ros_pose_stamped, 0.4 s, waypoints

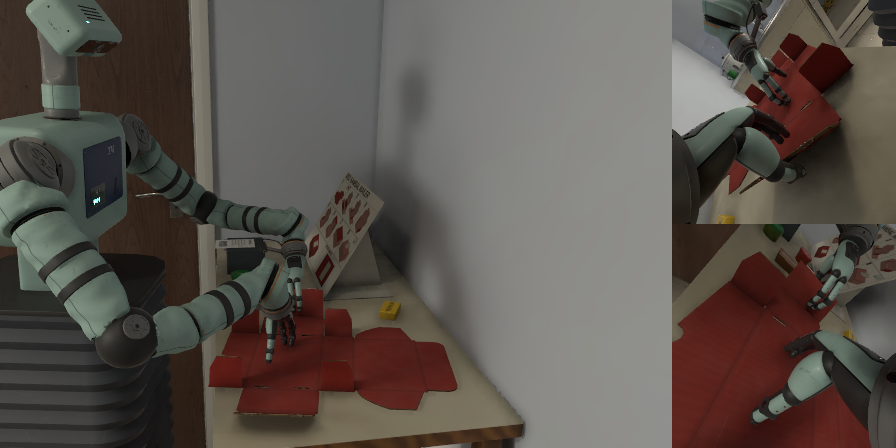R 429 -36 20, -3 -11 -99, 29 95 -11, 81, tips 13 -10 103, 18 90 104, 3 90 105. L 450 152 40, 8 -9 -99, -16 98 -10, 42, tips 12 -12 104, 17 -66 106, 3 -66 106. Base. Camera 529 -1098 610, 1 96 -28, 100 0 3
right_pose: {position: {x: 0.4294, y: -0.0358, z: 0.0199}, orientation: {x: -0.146, y: -0.988, z: 0.054, w: 0.006}}
right_gripper: {position: 0.0806}
right_thumb: {thumb_x: 0.0130, thumb_y: -0.0104, thumb_z: 0.1032}
right_index: {index_x: 0.0177, index_y: 0.0895, index_z: 0.1040}
right_middle: {middle_x: 0.0028, middle_y: 0.0902, middle_z: 0.1049}
left_pose: {position: {x: 0.4500, y: 0.1519, z: 0.0404}, orientation: {x: -0.082, y: 0.995, z: -0.048, w: 0.038}}
left_gripper: {position: 0.0418}
left_thumb: {thumb_x: 0.0122, thumb_y: -0.0120, thumb_z: 0.1045}
left_index: {index_x: 0.0175, index_y: -0.0664, index_z: 0.1055}
left_middle: {middle_x: 0.0035, middle_y: -0.0664, middle_z: 0.1055}
base: {forward: 0.0000, left: 0.0000, turn_left: 0.000}

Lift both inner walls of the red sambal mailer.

right_pose: {position: {x: 0.4301, y: -0.0366, z: 0.0166}, orientation: {x: -0.146, y: -0.987, z: 0.059, w: 0.008}}
right_thumb: {thumb_x: 0.0129, thumb_y: -0.0109, thumb_z: 0.1036}
right_index: {index_x: 0.0178, index_y: 0.0896, index_z: 0.1045}
right_middle: {middle_x: 0.0034, middle_y: 0.0899, middle_z: 0.1058}
left_pose: {position: {x: 0.4500, y: 0.1504, z: 0.0419}, orientation: {x: -0.082, y: 0.995, z: -0.040, w: 0.038}}
left_gripper: {position: 0.0396}
left_thumb: {thumb_x: 0.0125, thumb_y: -0.0071, thumb_z: 0.1044}
left_index: {index_x: 0.0175, index_y: -0.0584, index_z: 0.1056}
left_middle: {middle_x: 0.0035, middle_y: -0.0580, middle_z: 0.1055}
base: {forward: -0.0001, left: 0.0000, turn_left: 0.000}
